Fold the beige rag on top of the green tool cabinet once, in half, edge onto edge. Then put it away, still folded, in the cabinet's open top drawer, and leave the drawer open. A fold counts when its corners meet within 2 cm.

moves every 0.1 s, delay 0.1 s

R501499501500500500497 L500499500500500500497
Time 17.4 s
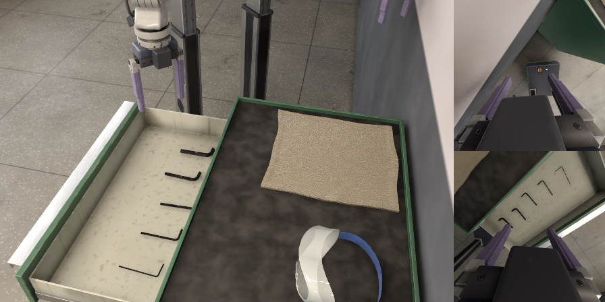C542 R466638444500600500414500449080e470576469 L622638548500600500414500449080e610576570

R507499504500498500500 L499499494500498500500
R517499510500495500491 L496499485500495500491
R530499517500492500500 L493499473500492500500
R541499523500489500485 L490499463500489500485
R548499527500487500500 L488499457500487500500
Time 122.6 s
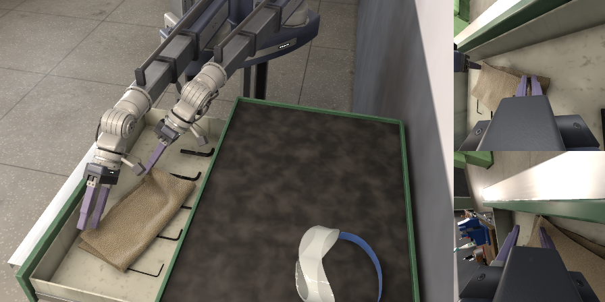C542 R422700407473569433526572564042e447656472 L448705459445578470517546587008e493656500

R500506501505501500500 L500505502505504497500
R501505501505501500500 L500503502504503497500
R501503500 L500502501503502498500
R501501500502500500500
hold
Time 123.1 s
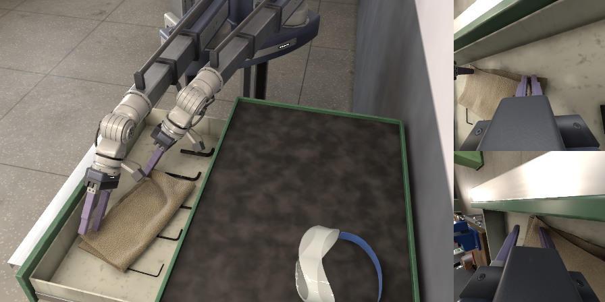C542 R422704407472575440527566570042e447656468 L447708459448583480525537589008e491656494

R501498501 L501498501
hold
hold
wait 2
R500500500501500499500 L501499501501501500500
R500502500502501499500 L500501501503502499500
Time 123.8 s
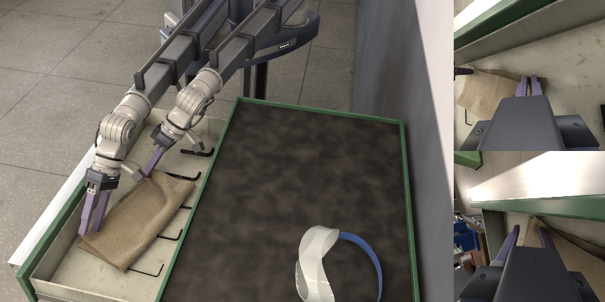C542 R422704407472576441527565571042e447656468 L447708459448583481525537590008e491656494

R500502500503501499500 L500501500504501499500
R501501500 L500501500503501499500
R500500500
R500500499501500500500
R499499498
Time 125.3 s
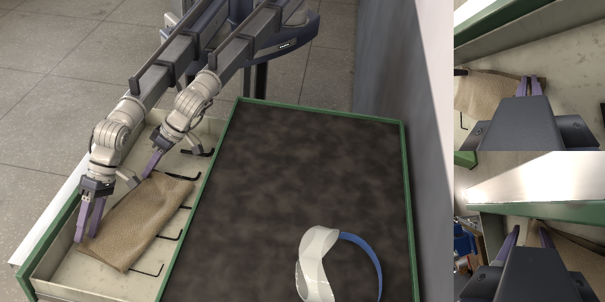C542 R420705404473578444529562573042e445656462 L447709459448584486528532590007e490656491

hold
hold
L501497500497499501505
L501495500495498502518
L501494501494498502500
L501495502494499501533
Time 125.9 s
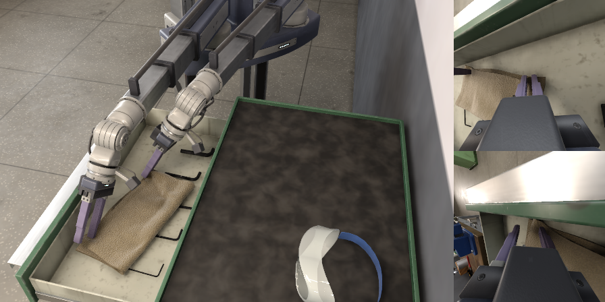C542 R420705403473578444529562573042e445656462 L447708459447583481526536589014e491656493

L501495502495499501500
L501495503495499501525
L501495503497498502500
L501494504498498502500
L501493505498497504500
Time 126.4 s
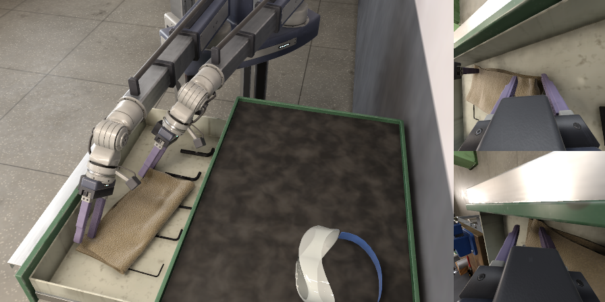C542 R420705403473578444529562573042e445656462 L447706460446580474522544587052e492656499

L501490504497495506500
L500486506496494508500
L500484510496494509500
L499485520497495509500
L500488527500496508500
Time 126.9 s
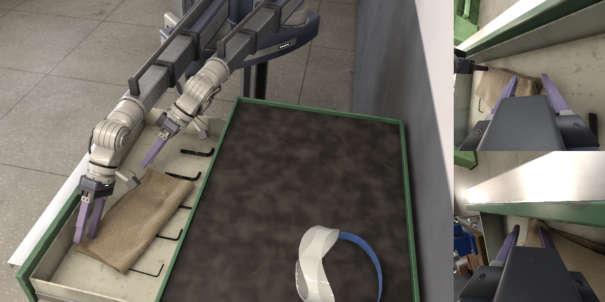C542 R420705403473578444529562573042e445656462 L447701464440572465510551586052e496656507

L500492528502497506500
L501495523503499504500
L501498513
hold
L501499501
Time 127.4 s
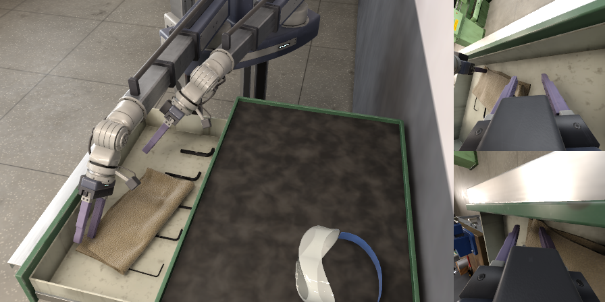C542 R420705403473578444529562573042e445656462 L447699474436568464503549587052e499656519

hold
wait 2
R500494501497500500500
R501490502494500501500
R503485505491499501500
R505483507489499501500 L501498500
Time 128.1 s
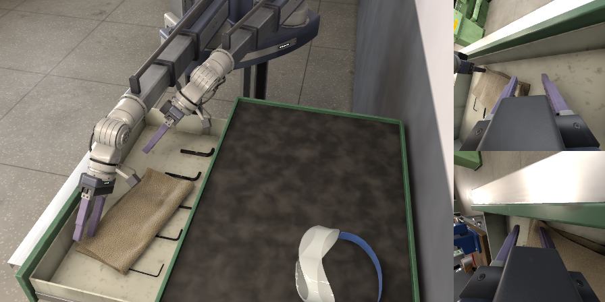C542 R420703404472575440528566570042e445656464 L447699474436568465503549587052e499656519

R506484509491499501500
R506489509494499501500
R504493505
R502496502
R501498500499500500500
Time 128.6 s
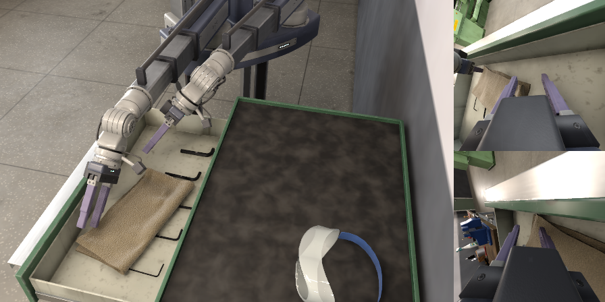C542 R422699407472567431526574562042e447656474 L447699474436568464503549587052e499656519

R501498501
hold
R501499502501500500500 L500499497500499500460
R502501505502500499500 L500499489499499500460
R504504507503499498500 L498499478499499499460
R505506509504499497500 L498500466498500498460
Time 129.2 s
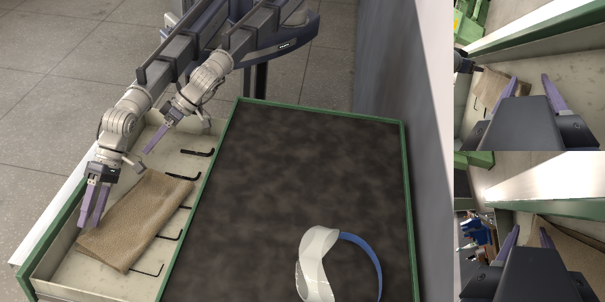C542 R422699408473568432527573563042e447656474 L447699472436568464503549587047e498656518

R504508507505499496500 L496502459499501497462
R503509505506500497500 L495505458500502495500
R502508502506500498500 L495507464502502494500
R501506501505500498500 L497509473503502494500
R501505500504500498500 L499509484505502494500
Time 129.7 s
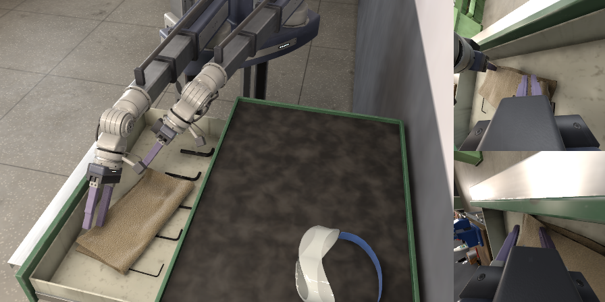C542 R424703410477575438530566569042e446656473 L444701454440572465508549587002e493656499

R500503500503500499500 L500509493505502494500
R501502500502500500500 L500508498505501495500
R501501501502500500500 L500508500506501495500
L499507501507501496500
L500506501507501497500
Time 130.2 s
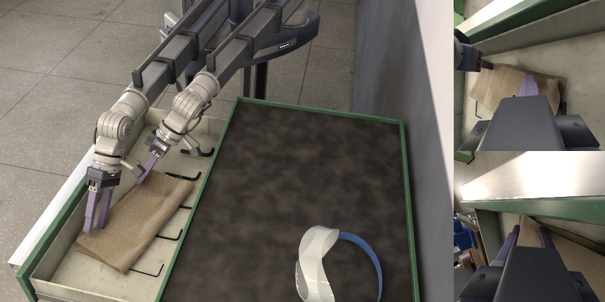C542 R424706410478579442531562572041e445656470 L444706449446580473514540591000e489656489

L501504503505501498500
L503502506503501499500
L504500509
L505499510
L505499509
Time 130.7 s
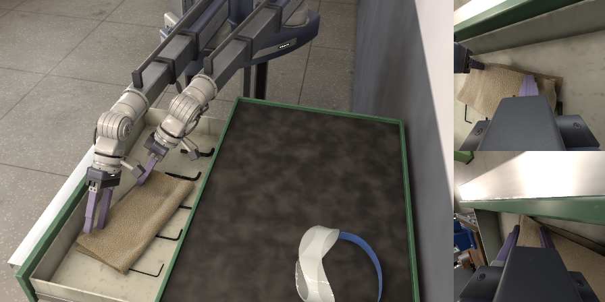C542 R424706410478579442531562573041e445656470 L444708451448583480517533593000e488656486

L504499509
L504499509
L504499509
L504499509
L503499508
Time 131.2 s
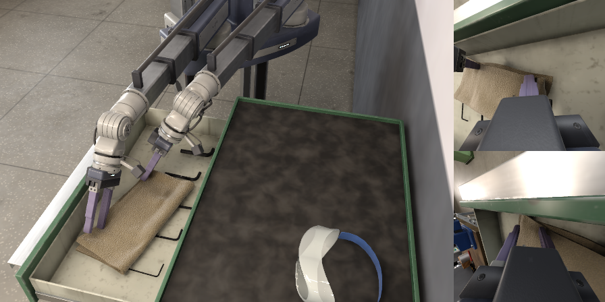C542 R424706410478579442531562573041e445656470 L446708456448583480517533593000e490656491

L503499507
L503499506
L503499506
L503499506
L502499505
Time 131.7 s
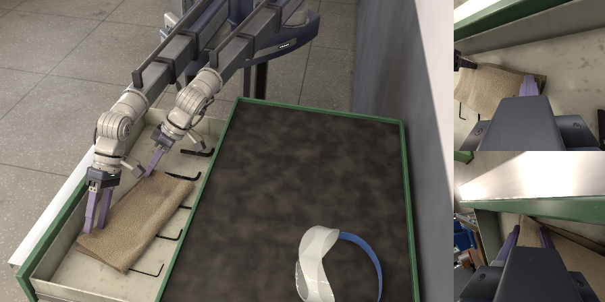C542 R424706410478579442531562573041e445656470 L447708459448583480517533593000e491656494

L502500504
L502500503
hold
hold
hold
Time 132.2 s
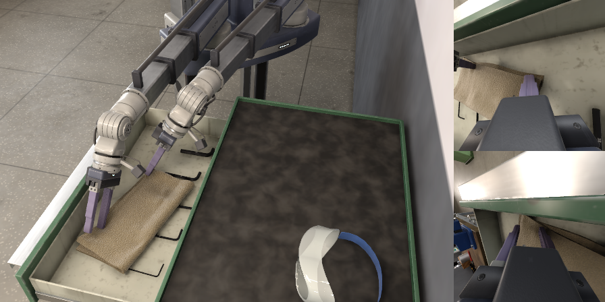C542 R424706410479579442531561573041e445656470 L448708461448583480517533593000e491656496

R500498499 L500500500501500499500
R501497498499500500500 L500500499
R500497497499500501500 L500500499502501499500
R499498495
R497498492500501502500
R495498490500501503500 L501500500
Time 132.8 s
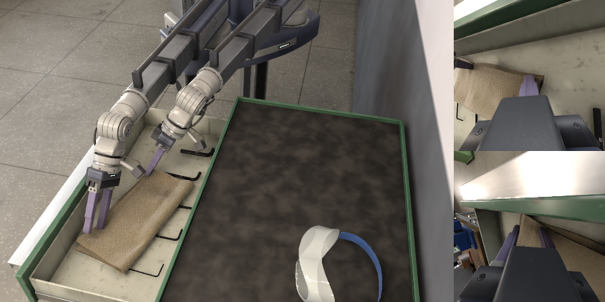C542 R423705410478579442531562573042e445656470 L448709460449584482518531593000e491656494

R494498488501501503500
R494498487501501503500
R494498487501501503500
R494498487500501503500
R494498488500501503500
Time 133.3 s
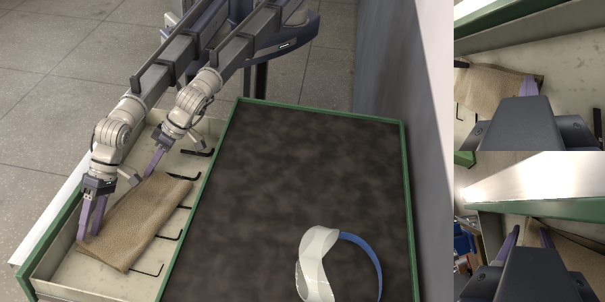C542 R420706405473579445529561574042e445656464 L448709460449584482518531593000e491656494

R495498488500501503500
R495498489500501503500
R495498489500501503500
R495498490500501503500
R496498491
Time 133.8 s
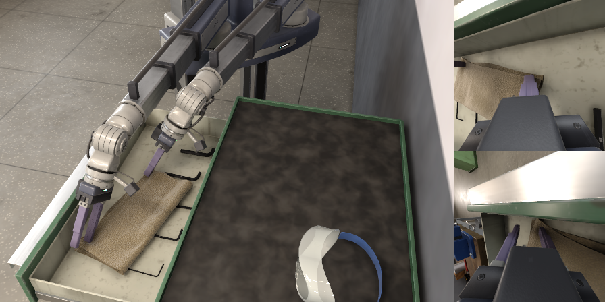C542 R418706400469579447528561574042e445656458 L448709460449584482518531593000e491656494

R496498492500500502500
R496498492500500502500
R497498493500501502500
R497498494
R498498495
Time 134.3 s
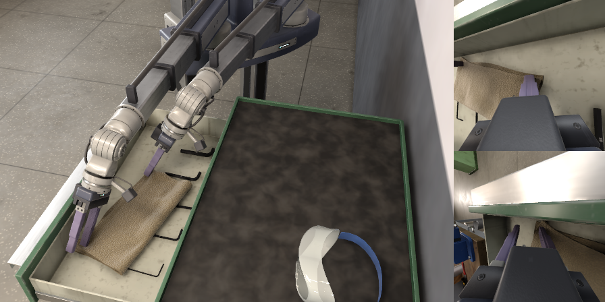C542 R417706397467579449527560575042e445656454 L448709460449584481518531593000e491656494

R498497496499500501500
L501500501
R499497496
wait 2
R499496497497500501500 L501500501501500500500
R499493498495499501500 L501500500
R500489499492499502500 L501499500500500500500
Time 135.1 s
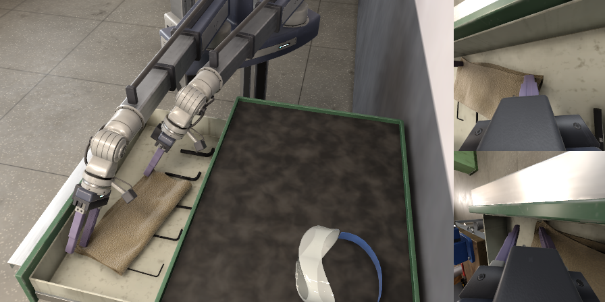C542 R416706397467579449527560575042e445656453 L448709460449584481517531593000e491656494

R501485502490498501500 L501497501497499501500
R504483507488498500500 L501493501493499502500
R507483512488497498500 L500490503491498504500
R511486517490497498500 L499486506491497506500
R512490519493498497500 L499485511493497508500
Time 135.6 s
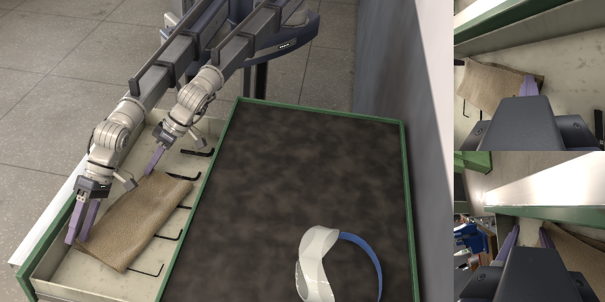C542 R417700399469570435525572565042e445656463 L448707460447581475515538591000e492656499

R511493517496498498500 L498487518497498508500
R508496514497499498500 L497490523501499507500
R505497509 L497494523502500505500
R502498504 L499496520502501503500
L500498512
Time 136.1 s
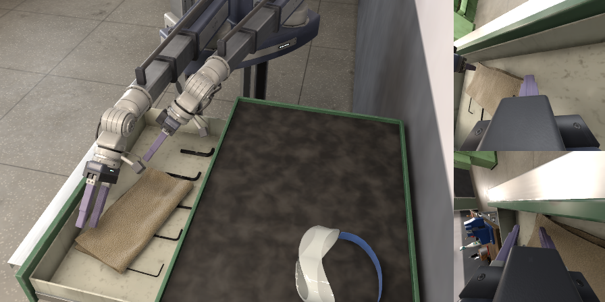C542 R422697406473566430526575560042e447656474 L446702469439573470507543590000e496656510

hold
L500499501
hold
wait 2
R496501498502500502500 L504500490496499498500
R492503495505501504500 L506500481493498495500
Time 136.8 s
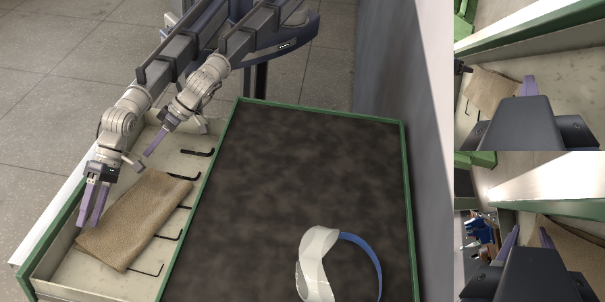C542 R422698406473566430526575560042e447656474 L446702472438573471508542590000e496656513

R492505493506502505500 L507502477493499494500
R495505492506502504500 L505503480496500494500
R497506493507502502500 L504506484500501494500
R498507495507501501500 L502507490505501495500
R499508497507501499500 L501508495509502496500
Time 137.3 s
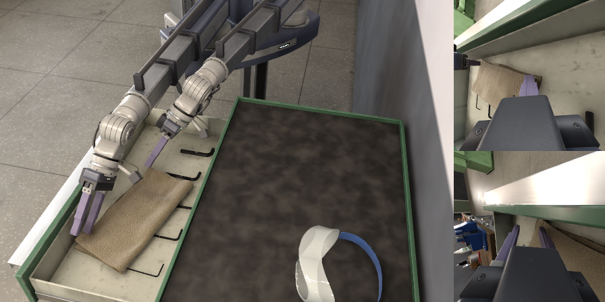C542 R418701403467571437524571567042e447656466 L448704463445576465511548587000e494656507

R500508499507501499500 L501509499510502497500
R501507499506501499500 L500507500510502497500
R501505500505500499500 L501505501508502498500
hold
R500500501 L501500501
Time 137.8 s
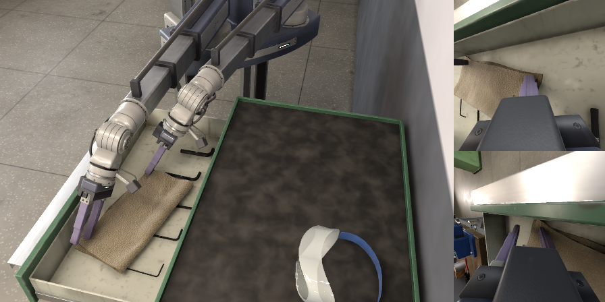C542 R418705402468578446525562574042e446656460 L448708461449583479517533593000e492656497

hold
hold
R500499500500500500500
R500499499
R500499498
R500499496
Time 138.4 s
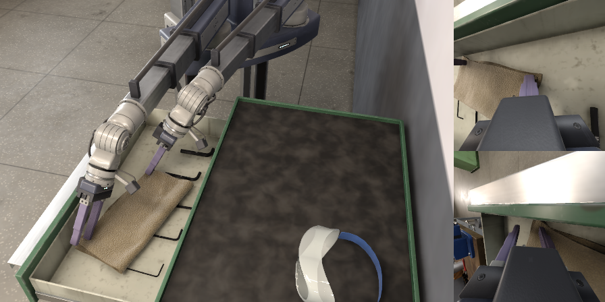C542 R418705402468578447526561575042e446656459 L449708461449584480517532593000e492656496

R500499495500500500500
R499499495
hold
hold
hold
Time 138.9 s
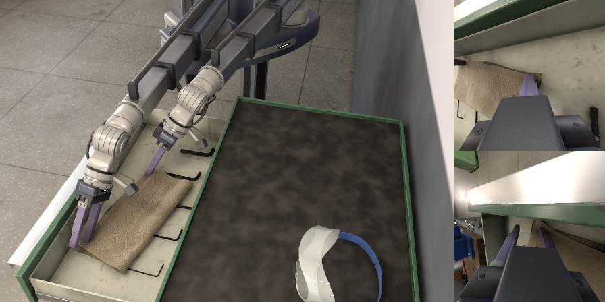C542 R417705400468579447526561575042e445656457 L449708461449583480517532593000e492656496

L500496500496499501500
L500493501492498502500
L499489505490498504500
L499487509490498505500
L499489516494499505500
L499493522499500504500
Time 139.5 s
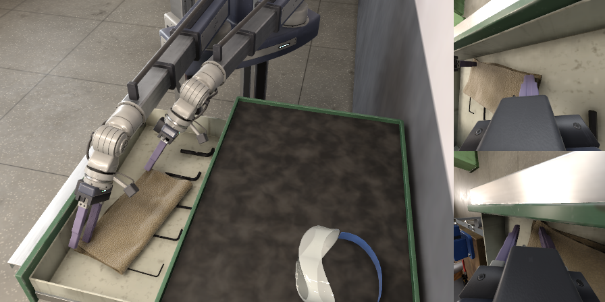C542 R417706400468579447526561575042e445656457 L448705463446578470513544589000e493656504

L500499523504502503500
L501502520506502501500
L502502512505502500500
hold
hold
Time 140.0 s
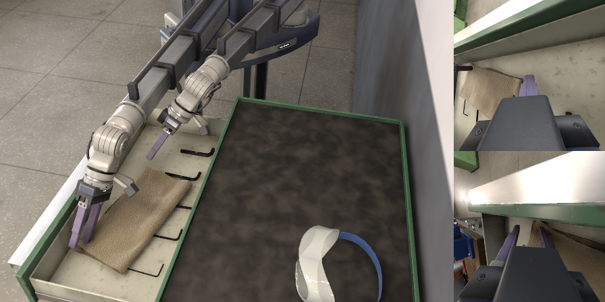C542 R417706400468578447526561575041e445656457 L448705472442577474513541590000e496656511

hold
hold
L502503499507502499500
L503507498513503498500
L504508495516504497500
